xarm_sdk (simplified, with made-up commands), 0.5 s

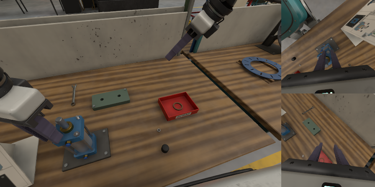R 539 -226 259, 35 35 -87, 70 -71 0, 50. L 309 185 199, 0 0 -100, 38 93 0, 21. Base. Camera 147 -16 493, 66 -14 -74, -20 -98 0
right.set_servo_cartesian([539.1, -226.0, 259.1, -179.8, -29.9, 44.7])
right.set_gripper_position(330)
left.set_servo_cartesian([309.0, 184.6, 198.5, -180.0, 0.1, 158.0])
left.set_gripper_position(139)
base.move(0.0, 0.0, 0.0)

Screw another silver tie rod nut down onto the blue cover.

right.set_servo_cartesian([539.0, -226.4, 258.8, -179.8, -29.9, 44.7])
left.set_servo_cartesian([308.4, 184.6, 204.1, -179.8, 0.1, 223.0])
base.move(0.1, 0.0, 0.0)
